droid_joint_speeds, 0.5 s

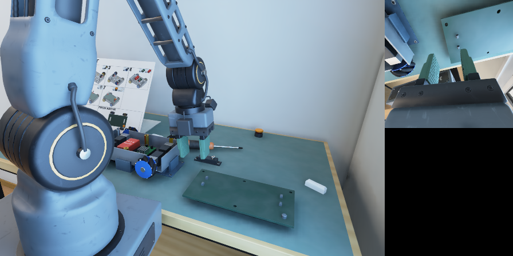R joints 21 4 138 -14 37 -3, 330 -131 99, -2 -14 -99, -12 -98 14, 43. Torso joints 516. Base. Camera -190 -256 362, 91 23 -35, 26 -97 3

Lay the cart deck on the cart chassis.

[0.09, 0.27, 0.05, -0.18, -0.32, 0.11, 0.54, 0.000, 0.000, 0.000, 0.000]
